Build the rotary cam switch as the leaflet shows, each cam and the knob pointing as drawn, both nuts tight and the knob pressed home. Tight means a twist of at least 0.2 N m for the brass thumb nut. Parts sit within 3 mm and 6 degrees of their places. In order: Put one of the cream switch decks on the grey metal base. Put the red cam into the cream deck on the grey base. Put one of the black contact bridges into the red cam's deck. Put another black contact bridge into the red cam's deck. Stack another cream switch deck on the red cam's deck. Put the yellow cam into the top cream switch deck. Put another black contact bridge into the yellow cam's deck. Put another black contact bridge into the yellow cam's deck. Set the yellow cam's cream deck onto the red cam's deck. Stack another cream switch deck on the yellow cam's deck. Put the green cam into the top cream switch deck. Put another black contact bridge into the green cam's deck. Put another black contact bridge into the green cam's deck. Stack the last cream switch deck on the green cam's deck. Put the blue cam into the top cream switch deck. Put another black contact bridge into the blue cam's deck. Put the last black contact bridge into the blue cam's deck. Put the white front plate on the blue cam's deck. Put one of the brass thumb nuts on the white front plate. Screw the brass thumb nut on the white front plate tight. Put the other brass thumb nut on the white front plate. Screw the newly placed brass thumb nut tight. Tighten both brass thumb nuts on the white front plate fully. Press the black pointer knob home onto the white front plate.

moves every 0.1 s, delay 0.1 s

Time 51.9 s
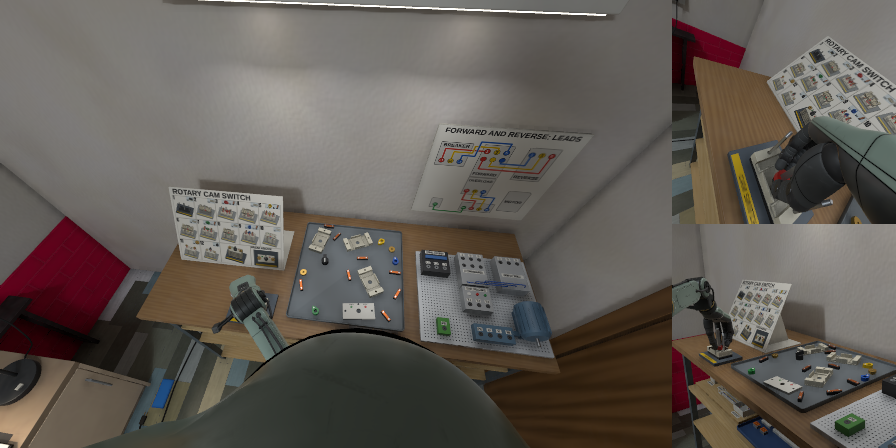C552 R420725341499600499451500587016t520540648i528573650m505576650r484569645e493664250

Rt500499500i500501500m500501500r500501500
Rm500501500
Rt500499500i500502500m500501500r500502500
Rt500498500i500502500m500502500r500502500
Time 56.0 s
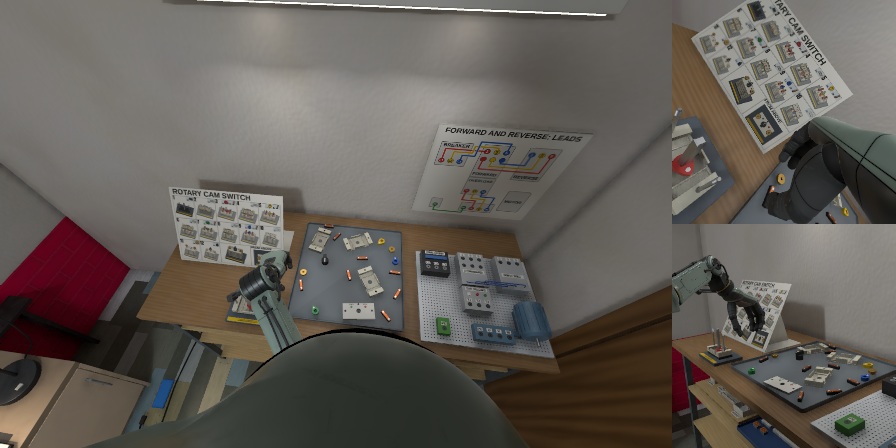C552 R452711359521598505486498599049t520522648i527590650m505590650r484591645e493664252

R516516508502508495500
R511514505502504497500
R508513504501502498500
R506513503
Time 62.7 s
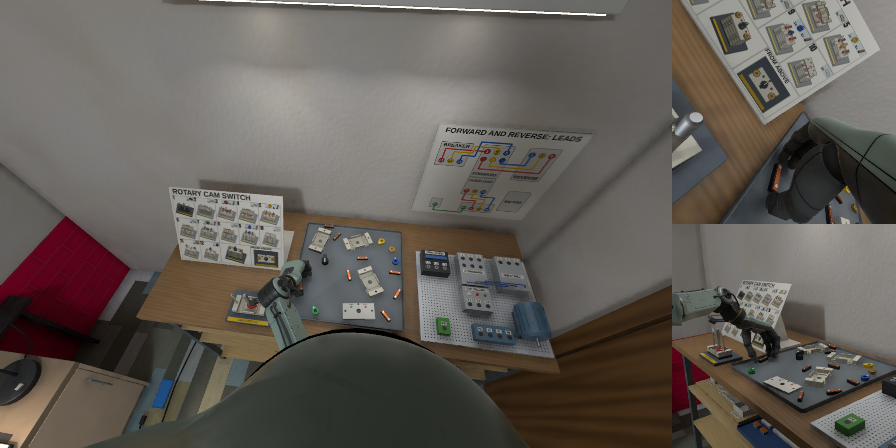C552 R463733363528596506494496600049t519522649i527590650m505590650r484590645e492664254

hold
R500502500
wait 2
Rt501501500m500501500
Rt501504500i500496500m500496500r500497500
R500501500t501506500i500495500m500495500r500495500
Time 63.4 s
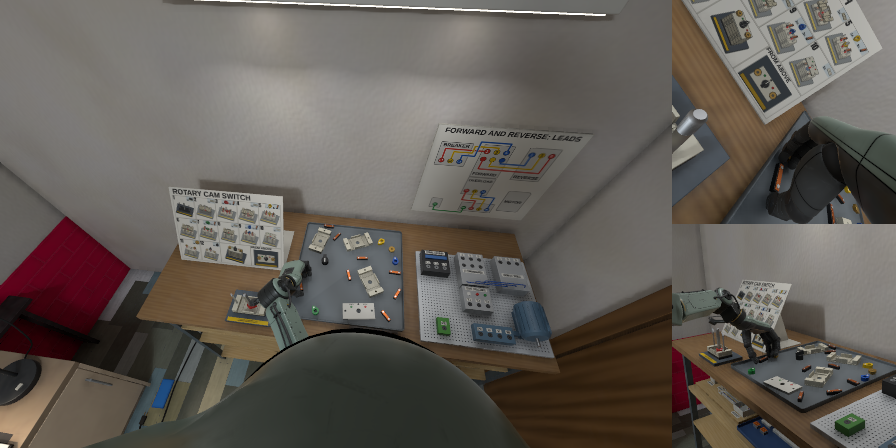C552 R463734363528596505494496600049t519522649i527590650m505590650r484590645e492664255

Ri500495500m500495500r500495500
Ri500495500m500495500r500495500
Rt501505500i500495500m500495500r500495500
Rt501506500i500499500
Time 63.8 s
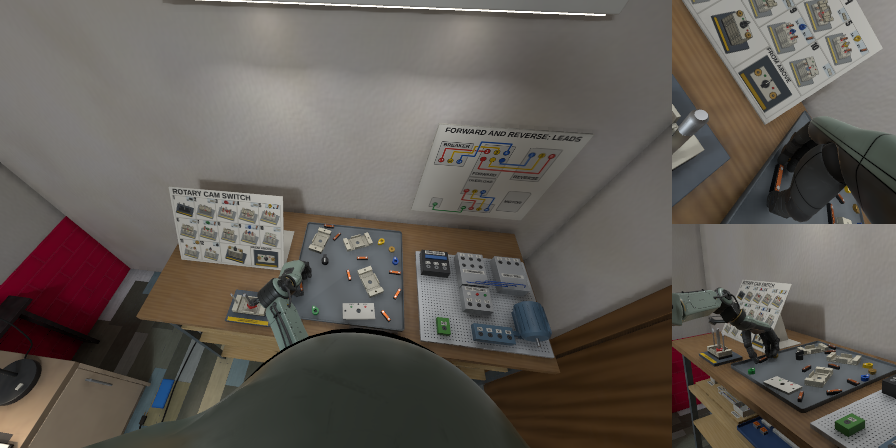C552 R463734363528596505494496600041t519524649i527584650m505583650r484584645e492664255

Rt501504499i500498499m500501499r500495500
Rt501508499i500496499m500501500
Rm500501500
Rt501509499i500494499m500498500
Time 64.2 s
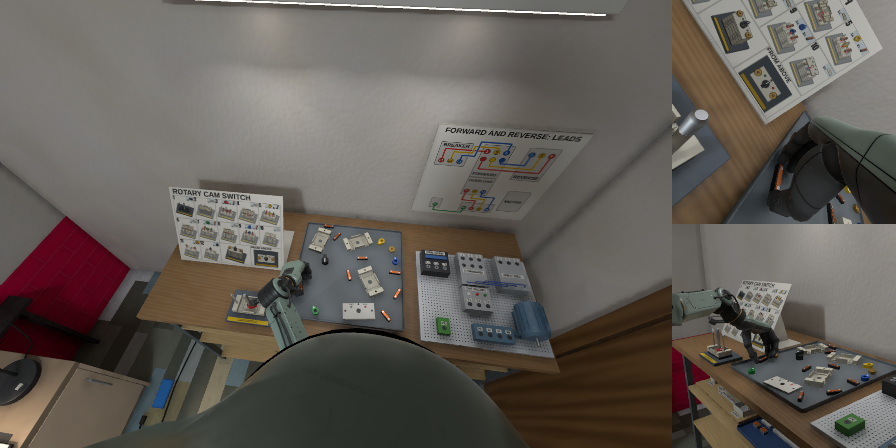C552 R463734363527596505494496600038t519526649i527584650m505582650r484578645e492664254

Rr500498500
Rt502509499i500493499
Rm500499500
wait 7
R501500500
R500499500
R500497500t501507499i499494499
R500495500t501504499i499495499m500501500
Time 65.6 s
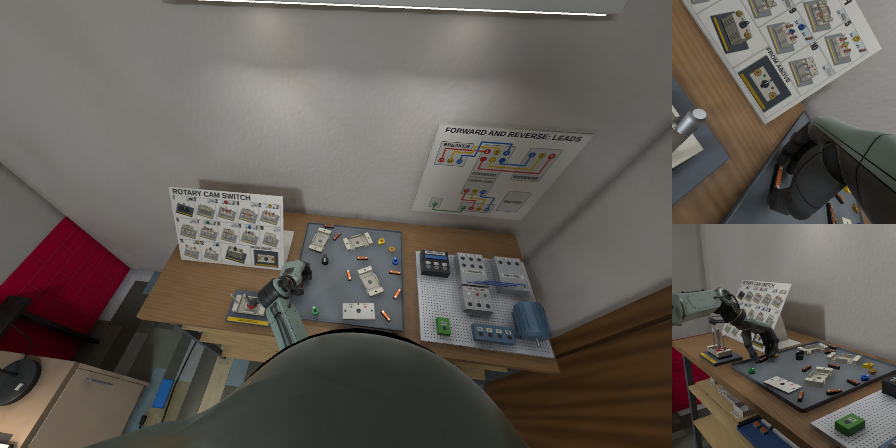C552 R463733363527596506494496600036t519527649i528584650m505580649r484577645e492664254

R500493500
R500492500
R500492500
R500492500
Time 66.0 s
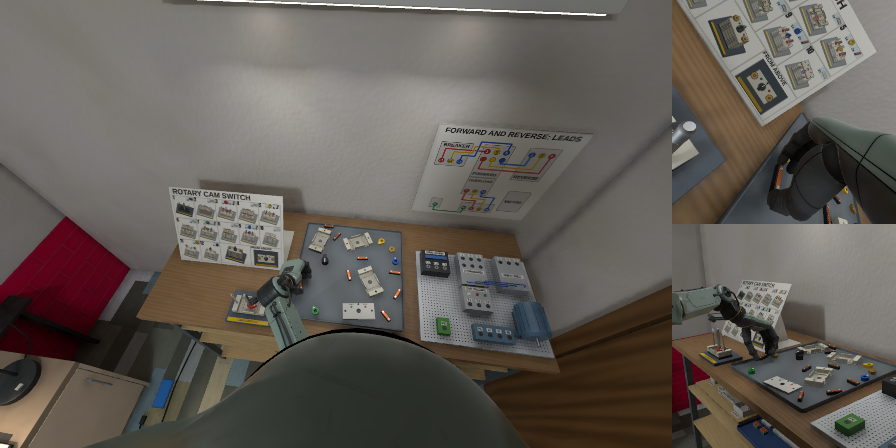C552 R463731363527596506494496600037t519526649i527584650m505581649r484577645e492664254

hold
R500498500
hold
R500500500
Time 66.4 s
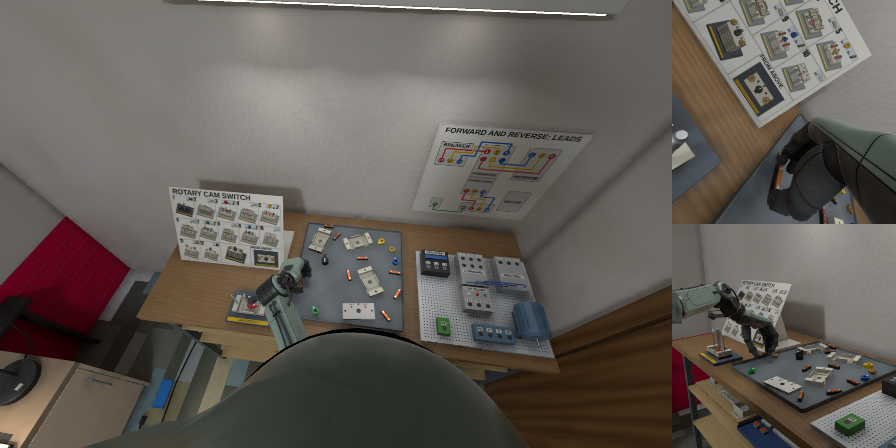C552 R463728363527596506494496600037t519526649i527584650m505581649r484577645e492664253

R500500500
R499496499
R498490498
R497484497
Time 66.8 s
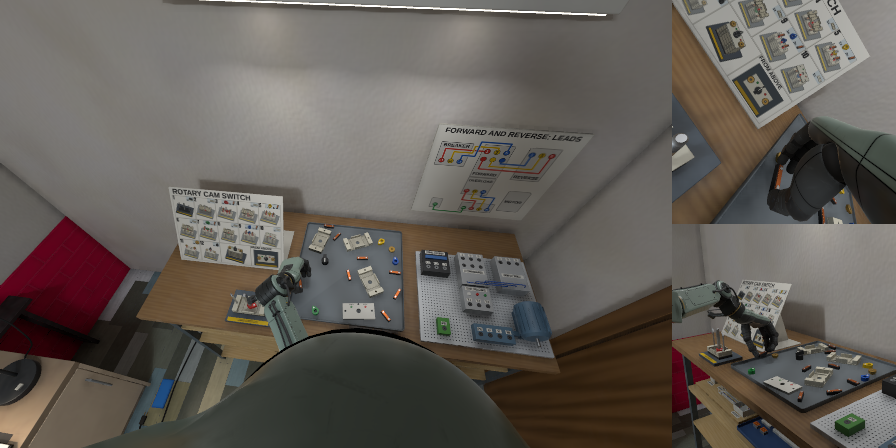C552 R462727363527596506494496600037t519526649i527584650m505581649r484577645e492664253

R495478497
R493472496
R491468494
R489466492
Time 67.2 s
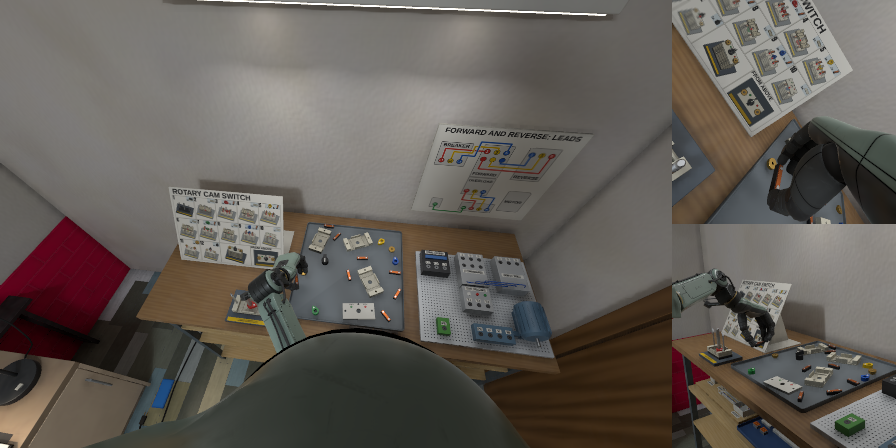C552 R460716361527596506494496600037t519526649i527584650m505581649r484577645e493664252

R485467490500502500500t500507499m500499500
R477476486500506499500i500494499
R469487481499510499500t501508499
R464493479499512499500t501508499i500493499
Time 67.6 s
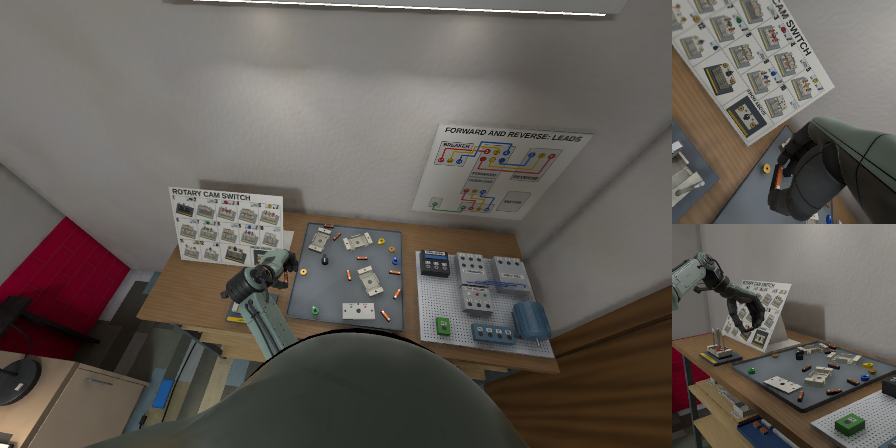C552 R451704355528596505500495600037t518527649i527584650m505580649r484577645e490664253

R463496479500512499500
R465496479500511499500t501508499i500491499m500499500r500499500
R468496480499511499500i500491498
R475500485499509499500
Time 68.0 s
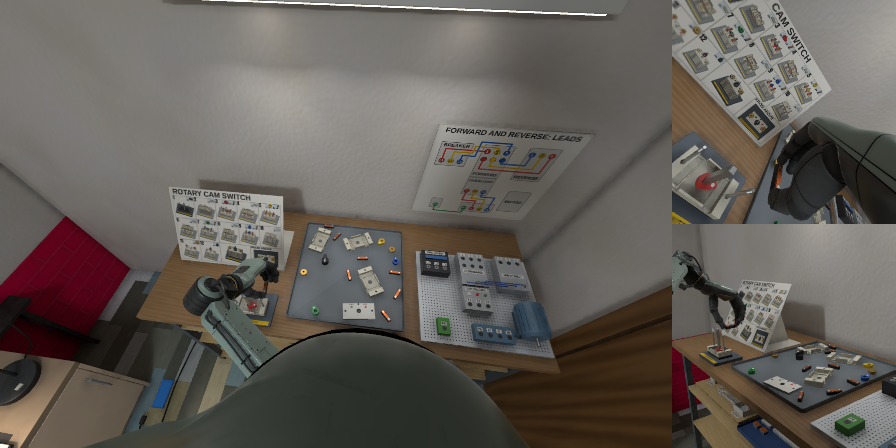C552 R435702345530595499519494598035t518527649i528584651m505579649r484576645e480662259

R482505490499507499500
R490511495
R495516498
R498519499t501507499i500496499r500505500
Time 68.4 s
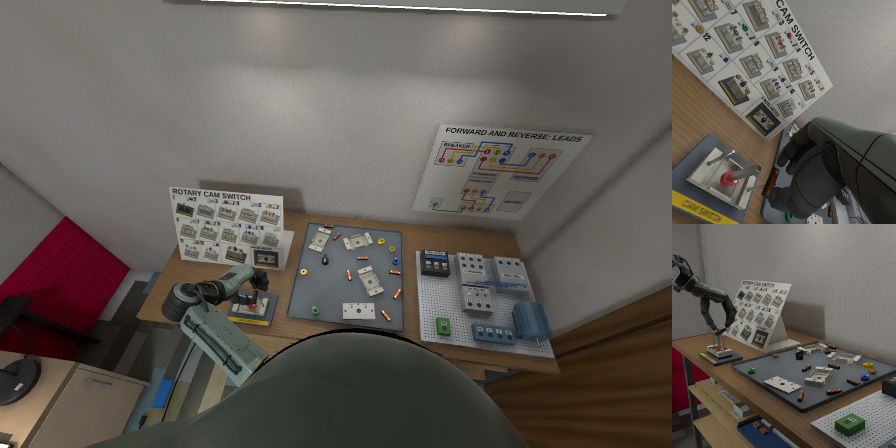C552 R430705341531595497525495597027t519532648i527577649m505579649r484576645e475660261

R499520499t500498500i500504501m500501500
R500521500t500497501
R500521500
R500520500
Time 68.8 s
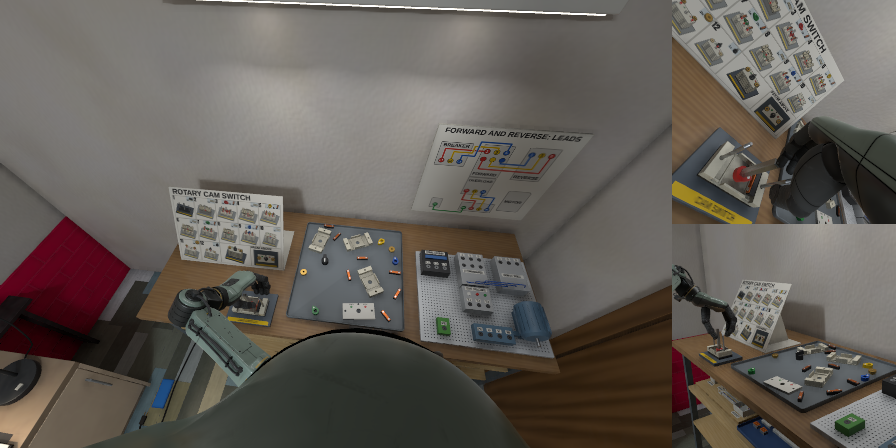C552 R429714341531595497525495597028t519532648i527580650m505580649r484580645e475660261

R500519500
R500515500
R500511500
hold
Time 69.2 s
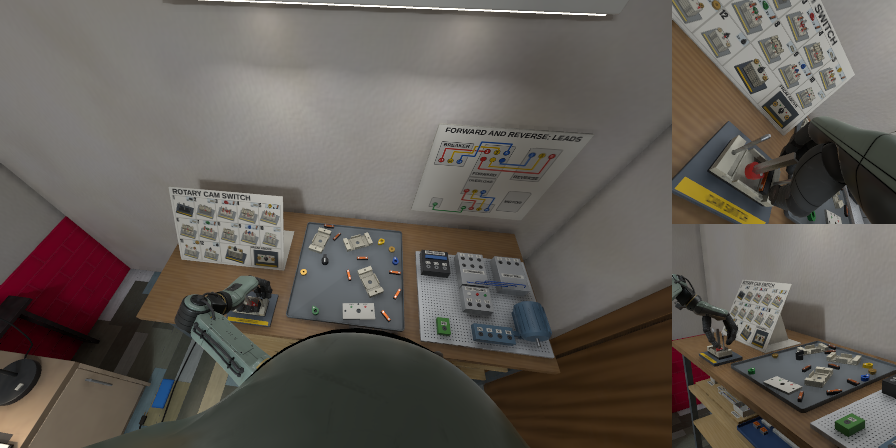C552 R429722341531595497525495597029t519532649i527580650m505580649r484581645e475660261

hold
R500500499
hold
R500499500m500501500r500501500
